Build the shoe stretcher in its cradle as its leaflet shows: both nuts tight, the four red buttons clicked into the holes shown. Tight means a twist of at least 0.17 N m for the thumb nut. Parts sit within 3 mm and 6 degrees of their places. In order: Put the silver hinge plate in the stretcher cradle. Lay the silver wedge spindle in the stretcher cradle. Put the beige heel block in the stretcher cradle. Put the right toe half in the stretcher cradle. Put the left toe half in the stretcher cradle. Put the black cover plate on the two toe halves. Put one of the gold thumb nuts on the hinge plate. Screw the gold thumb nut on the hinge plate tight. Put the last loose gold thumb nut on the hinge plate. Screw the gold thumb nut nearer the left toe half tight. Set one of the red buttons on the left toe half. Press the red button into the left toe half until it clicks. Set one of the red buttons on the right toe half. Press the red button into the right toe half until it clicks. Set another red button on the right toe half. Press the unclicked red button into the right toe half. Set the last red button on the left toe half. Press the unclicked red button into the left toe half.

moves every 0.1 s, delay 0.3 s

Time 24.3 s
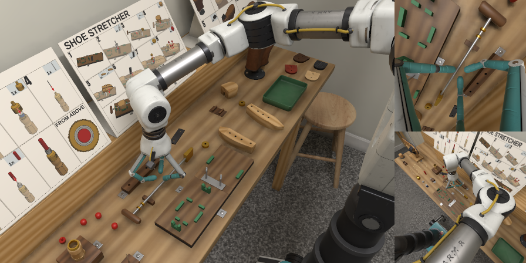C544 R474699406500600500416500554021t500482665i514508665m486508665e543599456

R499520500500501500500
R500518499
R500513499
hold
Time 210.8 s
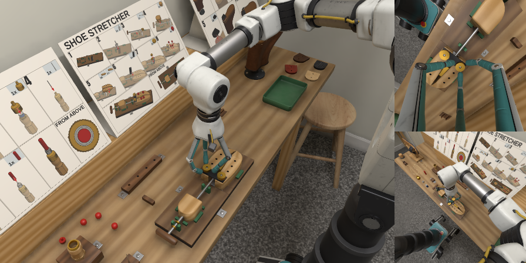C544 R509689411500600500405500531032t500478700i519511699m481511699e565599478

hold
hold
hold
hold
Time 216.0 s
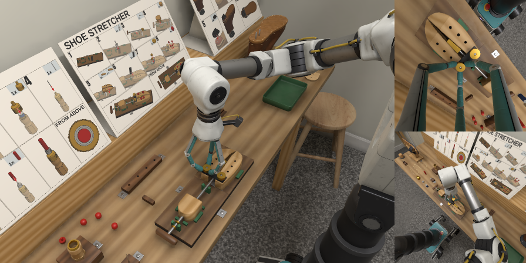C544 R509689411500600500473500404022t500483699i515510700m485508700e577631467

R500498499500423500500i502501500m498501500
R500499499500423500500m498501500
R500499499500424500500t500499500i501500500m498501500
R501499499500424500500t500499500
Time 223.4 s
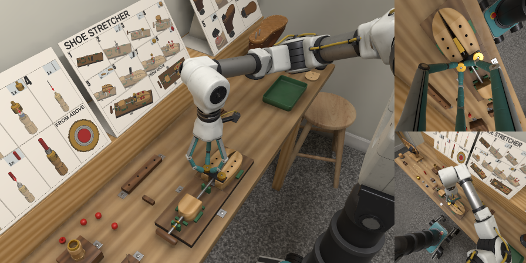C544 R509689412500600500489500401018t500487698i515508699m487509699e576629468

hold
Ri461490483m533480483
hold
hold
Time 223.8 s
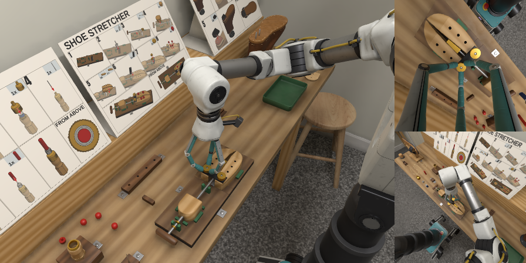C544 R509689411500600500463500407018t500487698i515507699m488510699e577631467

hold
R500498499500497500500t500515495i472489489m525484488
R501498498500489500500t500505498i489497497m509494497
R501499498501469500500t500499500i500501500m500501500
R501499498501448500500t500499500i501501500m499501500
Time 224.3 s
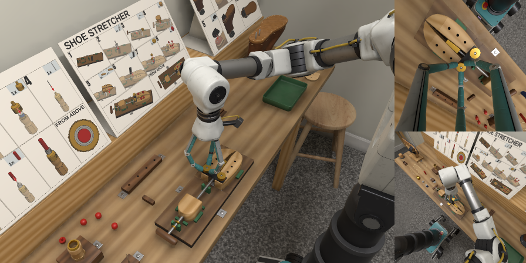C544 R509689411500600500463500407018t500487698i515508699m488509699e577632466

R501499499501432500500t500499500i502501500m500502500
R501499499500426499500t500499500i503500500m500502500
R501499499500424499500t500498500i503501500
R501499499500424499500t500498499m499501499
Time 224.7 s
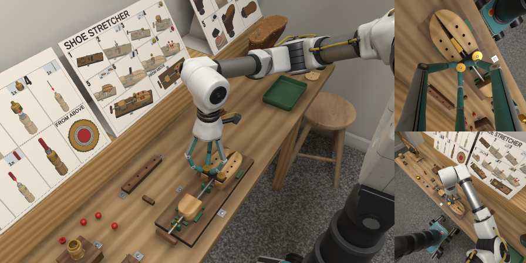C544 R509689411500600500490500400022t500484698i516509699m484510699e576629468

R500498499500423500500
R500498499500423500500
R500498499500423500500t500500501
R501499499500424500500t500499501m499500500
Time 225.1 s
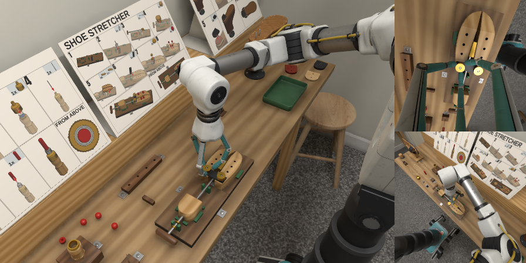C544 R509689411500600500569500428027t500482698i519510699m484512699e573621472

R501499499500424499500t500499501
R501499499500424499500
R501499499500423499500i500501500
R501499499500423500500
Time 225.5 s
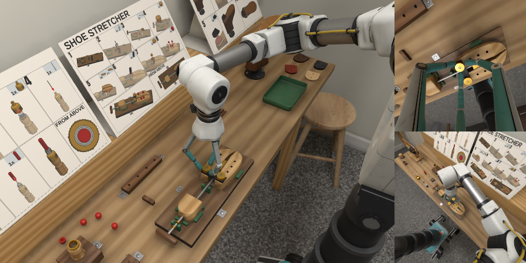C544 R509689412500600501600500508028t500481698i519510699m483512699e571614475

R501499499499423500500
R500499499500423500500
R500499499500424499500
R499499499500424499500
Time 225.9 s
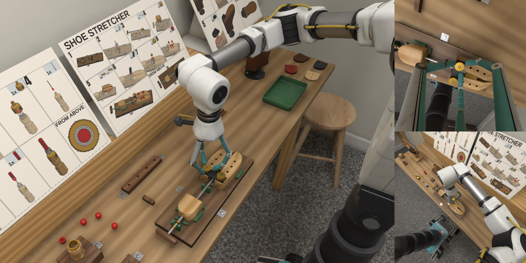C544 R509689412500600501557499582030t500480699i519511699m482512699e569608476

R500499499500424499500t500499500m499500501
R500499499500423500500
R500499499500423500500t500498501m499499501
R500499499500423500500m499499500
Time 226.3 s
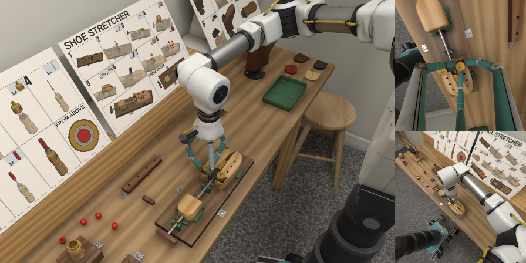C544 R509689412500600501484499599030t500480699i519511699m482512699e567603477

R500499499500423499500
R500499499500427499500
R500499499500448499500
R501499499500472500500
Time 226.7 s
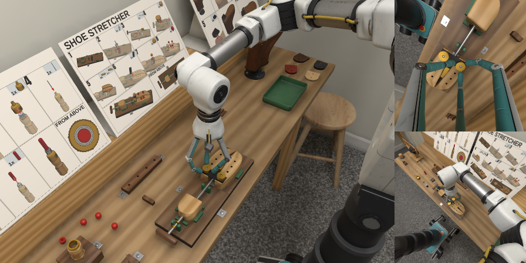C544 R509689411499600501408499540031t500478699i519511699m481511700e565598478

hold
hold
hold
R500499498500500500500
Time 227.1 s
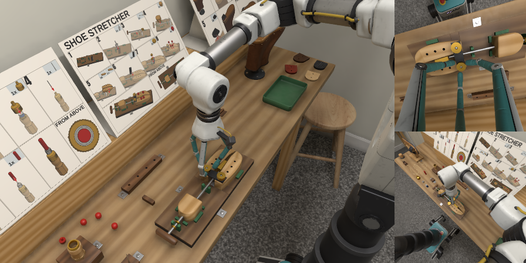C544 R509689412500600500403500478032t500478700i519511699m481511699e563595478

Rt500505500i496498500m504498500
hold
Rt500505500i496498500m504498500
Rt500505500i499500500m504498500
Rt500505500m504497500
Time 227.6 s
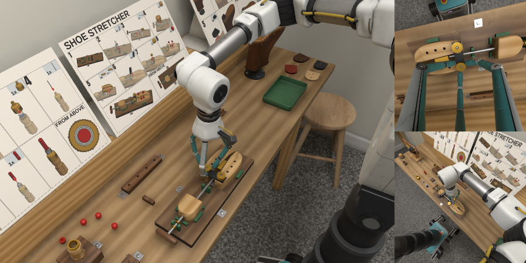C544 R509689411500600500404500473027t500481700i518510699m482510699e564595478

Rt500500499m500499500
R500499499500510500500t500510496i486492495m512493495
R500499499500529500500t500518493i476486490m522487490
R500499499500546500500t500520493i475485489m524486489
R500499499500556500500i474487489
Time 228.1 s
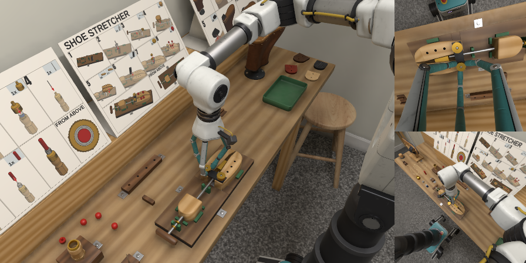C544 R509689411500600500404500473023t500484700i517510700m485509700e564595478

R500499499500560500500i472490489
R500499498500561500500t500521492i467492487m522481489
R499499498501551500500t500524491i463492485m523477487
R499499498501532500500t500525490i459492483m525473485
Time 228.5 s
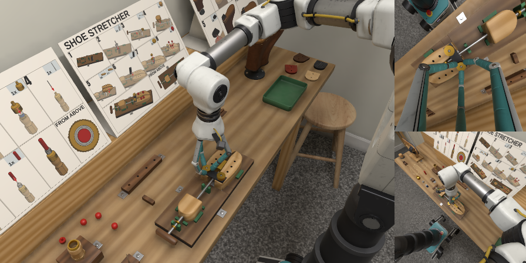C544 R509689412500600500403500523018t500486699i518503699m490511698e565597478

Ri458493483m524472485
Ri458495483m523471485
R499499499500501501500i458496484m523470485
Rt501525490i457497483m523470484
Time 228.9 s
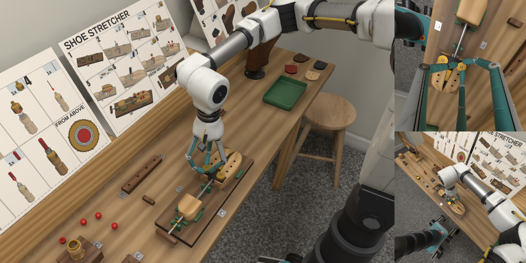C544 R509689411501600500427500569018t500487698i518502699m492512698e565600477

hold
R499499499500499500500t501519493i469492488m521482489
R499499499500496500500t500506498i489499497m507492497
R499499499500489500500t500499500i501500500m500501500
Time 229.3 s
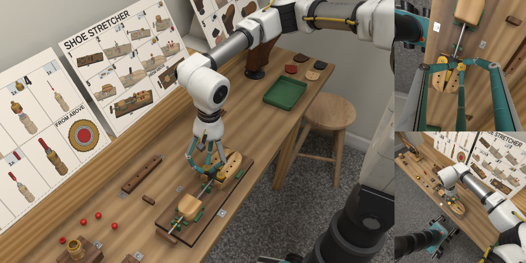C544 R509689411500600500429500570017t500487698i518503699m490510698e566601478

R499499499500471500500t500499500m499501500
R500499498500451500500t500499500i501501500m499501500
R500499498500436500500t500499500i502501500m499501500
R501499498500430500500t500497500i504502500m498502500
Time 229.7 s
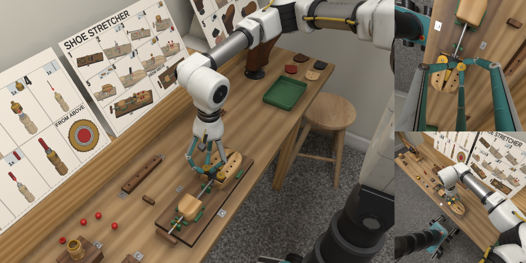C544 R509689411500600500426500567020t500485699i519503699m489511699e566600478

R501499499500428500500t500496500i503501500
R501499499500431500500t500498500i501500500
R501499499500445500500i499499500
R500499498500461500500e493480500
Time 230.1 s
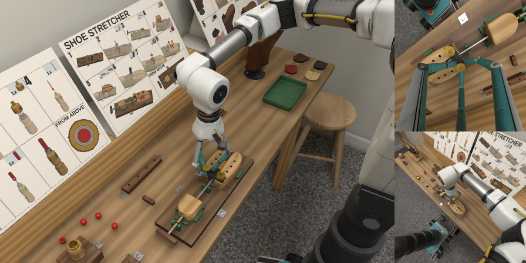C544 R509689411500600500400500500027t500482699i522505699m486513699e564597478

R501499496500475500500t500499500i498502500m498499500e481454495
R500499498500486500500t500498500i498504500m497499500e475438491
Ri499503500m498499500
R500499501
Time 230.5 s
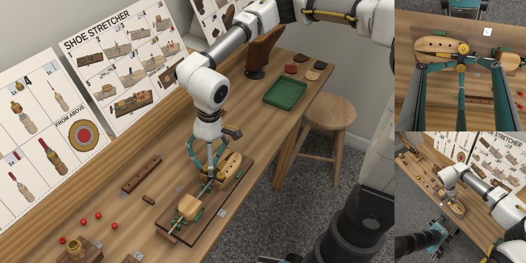C544 R509689411500600500418500443029t500481699i522505699m485514699e563593478

Ri500502500m499499500
R501499500500500500500t500499500
Ri499502500m499499500
Rm499499500
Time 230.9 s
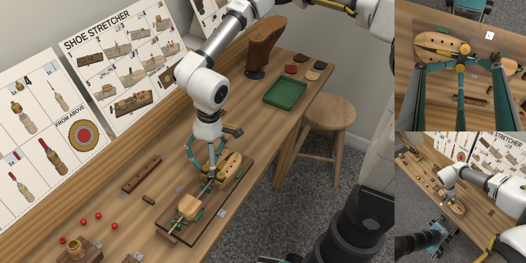C544 R509689411500600500423500436030t500479699i520508699m482513699e556577475

Ri499501500
R500499499
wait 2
R499499499501502500500t500500501
R498499499501504500500
hold
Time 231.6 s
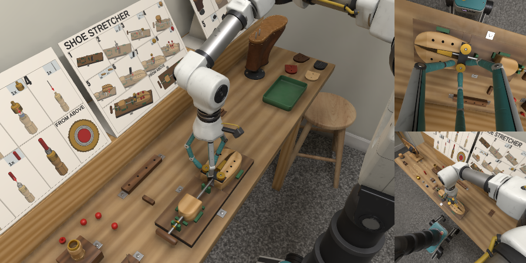C544 R509689411500600500423500436031t500478699i519511699m481511699e556577475

hold
hold
Rt500503500i499500501m501499501
Rt500506500i496498501m504498501
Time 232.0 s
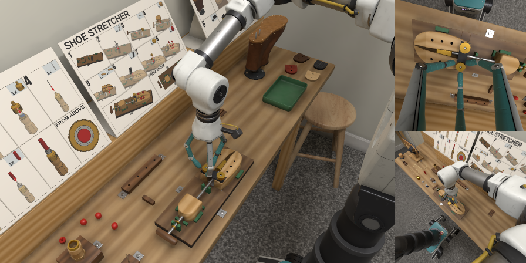C544 R508689411500600501421500438031t500478700i519511699m481511699e556577475

Ri496498500m504498500
Rt500506500i495497500m505497500
Rt500501500i499499500m505497500
Rm505497500
Rt500507498i492495497m506496497
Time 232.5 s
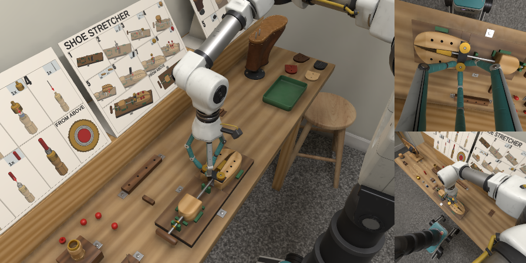C544 R508689411500600500421500438023t500483700i516510700m485509700e556577475

Rt500518494i480488492m518490492
R501499498500501500500t500522491i473485488m524486488
R501499498500512500500t500521492
R500499498500525500500i475484489e501499501
R500499498500536500500i474482488m524485489
R500498498500539500500t500523491i469482486m526482487
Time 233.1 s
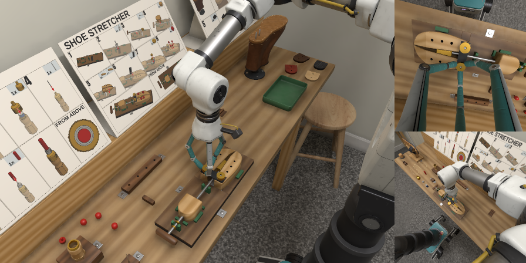C544 R508689411500600501421500439019t500485699i515510700m487508699e556577475

R501498497500530500500t500526489i464483483m527479485
R501498497500518500500t500528489i460484482m526476485
Ri459486481m524474485
Ri461488482m525471484
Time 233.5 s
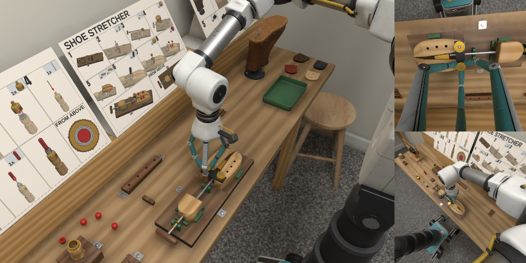C544 R508689412500600501405500467018t500485699i518506700m491510699e556577475

Ri461489483m525470484
Ri461490483m524469484
hold
R500499499500501500500t501527489i460491483m524467483
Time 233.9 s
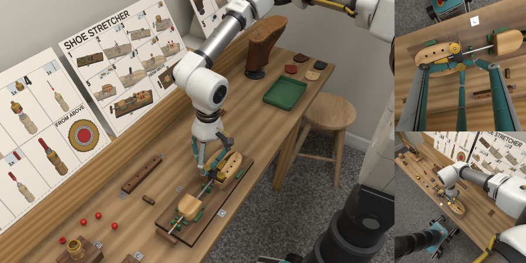C544 R509689411500600500402500482018t500486699i516504699m491512699e556578475

R500498499500511500500
R500498498500521500500t501527489i460492483m523466483
R500498498500521500500
Rt501528489i460495483m523464482
hold
Rt501528489i460496483m522462481
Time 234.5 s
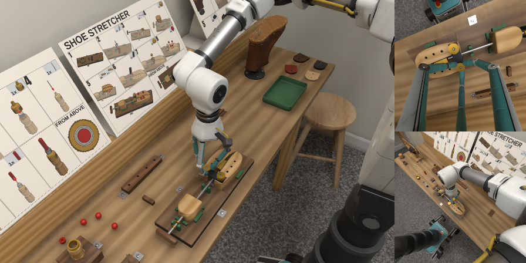C544 R509689411500600500400500491017t500485699i515504699m490512699e556578475

hold
Rt501528489i461497483m522461481
R500498499500505501500
R500499500500513501500
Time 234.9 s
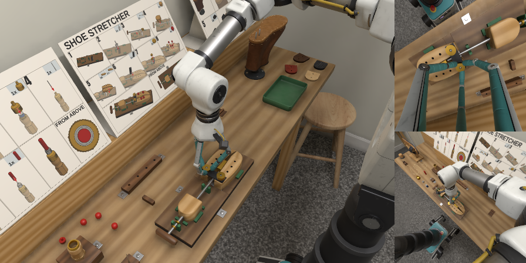C544 R509689411500600500400500502017t500485699i514504699m490512699e556579475

R500499500500518500500t501528489i465491485m525463481
hold
hold
Rt501529489i470488486
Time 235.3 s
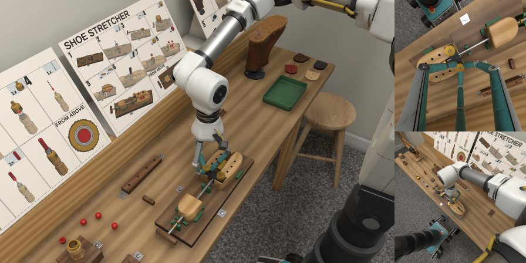C544 R508689411500600500400500506018t500485699i511509699m486509699e556579475

Rt500527490i496479495m529497489
R496499499501501501500t500522492
Rt500520492i500491500m524510495
Rm523508494
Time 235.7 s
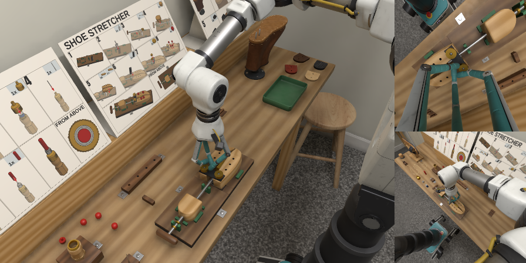C544 R510689411501600500402501518019t500495696i479501685m496478690e557579476

Ri497492497
hold
R494498499
R496498498
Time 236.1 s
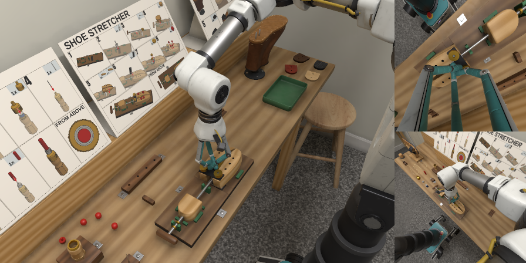C544 R510689411501600500402501519013t500500695i482496688m500480690e557579475

R497498498
R499498498
R499498498t500519492i495491495m525506492
R500498497i494490495
R501497497t500518493m524504492
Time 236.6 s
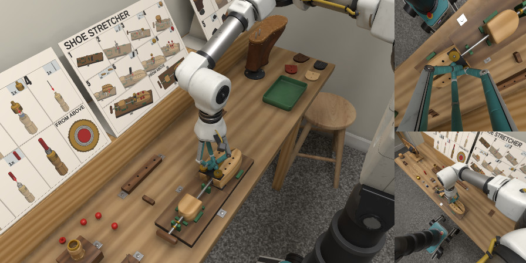C544 R511689411501600501402501519014t500502694i482496688m501480690e557579475

R502497497i494489495m524504492
R502497497t500517492i494488494m524503491
R503497497t500517492i493487494m525502490
R502494497
